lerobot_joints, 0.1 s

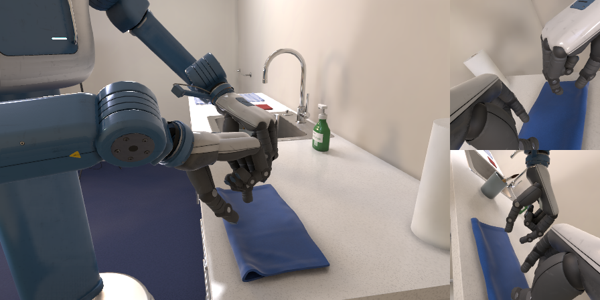R joints 47 29 -64 94 84 -44 -53, 697 75 1002, 22 30 -93, -4 95 30, 18, tips 21 39 177, 22 93 178, 9 62 105, -14 57 94, -30 55 84. L joints 16 44 -38 125 11 -70 58, 646 202 1005, 17 -12 -98, -98 -4 -17, 18, tips 21 -39 176, 22 -94 178, 9 -62 106, -14 -57 93, -31 -55 85. Torso joints 575. Camera 975 -322 1282, -58 74 -33, 80 60 -3
{"right_j1.pos": 47.3, "right_j2.pos": 29.4, "right_j3.pos": -64.4, "right_j4.pos": 93.7, "right_j5.pos": 83.9, "right_j6.pos": -43.8, "right_j7.pos": -52.7, "right_grip.pos": 13, "right_thumb_x.pos": 21.1, "right_thumb_y.pos": 38.8, "right_thumb_z.pos": 176.8, "right_index_x.pos": 21.5, "right_index_y.pos": 93.4, "right_index_z.pos": 178.2, "right_middle_x.pos": 8.9, "right_middle_y.pos": 62.4, "right_middle_z.pos": 105.3, "right_ring_x.pos": -13.8, "right_ring_y.pos": 57.0, "right_ring_z.pos": 93.8, "right_little_x.pos": -30.2, "right_little_y.pos": 55.4, "right_little_z.pos": 84.3, "left_j1.pos": 15.6, "left_j2.pos": 44.2, "left_j3.pos": -37.6, "left_j4.pos": 125.5, "left_j5.pos": 11.4, "left_j6.pos": -70.5, "left_j7.pos": 57.7, "left_grip.pos": 13, "left_thumb_x.pos": 21.2, "left_thumb_y.pos": -38.7, "left_thumb_z.pos": 176.5, "left_index_x.pos": 21.8, "left_index_y.pos": -93.7, "left_index_z.pos": 178.3, "left_middle_x.pos": 9.1, "left_middle_y.pos": -61.7, "left_middle_z.pos": 105.5, "left_ring_x.pos": -13.8, "left_ring_y.pos": -57.1, "left_ring_z.pos": 93.4, "left_little_x.pos": -30.6, "left_little_y.pos": -55.4, "left_little_z.pos": 84.9, "t1.pos": 575.2}

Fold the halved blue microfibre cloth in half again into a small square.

{"right_j1.pos": 48.6, "right_j2.pos": 28.0, "right_j3.pos": -65.5, "right_j4.pos": 92.9, "right_j5.pos": 86.8, "right_j6.pos": -47.4, "right_j7.pos": -62.2, "right_grip.pos": 13, "right_thumb_x.pos": 21.2, "right_thumb_y.pos": 38.5, "right_thumb_z.pos": 176.8, "right_index_x.pos": 21.2, "right_index_y.pos": 94.1, "right_index_z.pos": 178.2, "right_middle_x.pos": 8.7, "right_middle_y.pos": 62.2, "right_middle_z.pos": 105.2, "right_ring_x.pos": -13.9, "right_ring_y.pos": 57.0, "right_ring_z.pos": 94.0, "right_little_x.pos": -29.7, "right_little_y.pos": 55.8, "right_little_z.pos": 83.9, "left_j1.pos": 20.7, "left_j2.pos": 47.7, "left_j3.pos": -39.1, "left_j4.pos": 120.7, "left_j5.pos": 24.4, "left_j6.pos": -62.0, "left_j7.pos": 48.8, "left_grip.pos": 13, "left_thumb_x.pos": 21.3, "left_thumb_y.pos": -38.6, "left_thumb_z.pos": 176.5, "left_index_x.pos": 21.2, "left_index_y.pos": -94.5, "left_index_z.pos": 178.4, "left_middle_x.pos": 9.0, "left_middle_y.pos": -62.3, "left_middle_z.pos": 104.8, "left_ring_x.pos": -13.9, "left_ring_y.pos": -57.3, "left_ring_z.pos": 92.7, "left_little_x.pos": -30.3, "left_little_y.pos": -55.1, "left_little_z.pos": 84.0, "t1.pos": 575.0}
